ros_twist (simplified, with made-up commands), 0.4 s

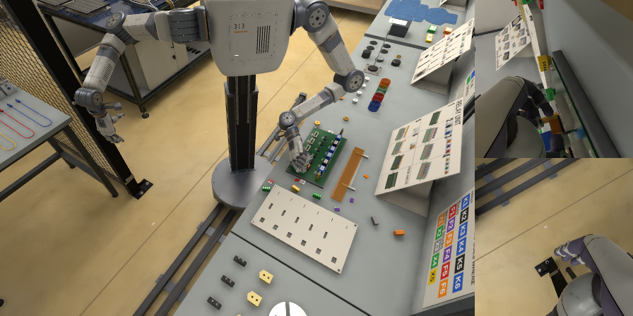R 62 -582 102, -66 24 -71, 67 -24 -71, 96, tips 15 -12 123, 21 106 124, 4 106 125, -13 107 122, -28 104 102. L 382 207 30, 55 67 -49, -78 63 -1, 14, tips 17 -27 106, 18 -67 108, 6 -44 73, -10 -41 62, -22 -40 57. Base. Camera 984 -191 910, -62 9 -78, 17 99 -2

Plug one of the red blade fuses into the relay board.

right_twist: {linear: {x: 0.000, y: 0.000, z: 0.000}, angular: {x: 0.00, y: 0.00, z: 0.00}}
right_gripper: {position: 0.096}
right_thumb: {thumb_x: 0.000, thumb_y: 0.000, thumb_z: 0.000}
right_index: {index_x: 0.000, index_y: 0.000, index_z: 0.000}
right_middle: {middle_x: 0.000, middle_y: 0.000, middle_z: 0.000}
right_ring: {ring_x: 0.000, ring_y: 0.000, ring_z: 0.000}
right_little: {little_x: 0.000, little_y: 0.000, little_z: 0.000}
left_twist: {linear: {x: 0.008, y: 0.012, z: 0.035}, angular: {x: 0.02, y: 0.03, z: 0.05}}
left_gripper: {position: 0.013}
left_thumb: {thumb_x: 0.000, thumb_y: 0.000, thumb_z: 0.000}
left_index: {index_x: 0.000, index_y: 0.000, index_z: 0.000}
left_middle: {middle_x: 0.000, middle_y: 0.000, middle_z: 0.003}
left_ring: {ring_x: 0.000, ring_y: 0.000, ring_z: 0.007}
left_little: {little_x: 0.000, little_y: 0.000, little_z: 0.003}
cmd_vel: {linear: {x: 0.000, y: 0.000}, angular: {z: 0.000}}
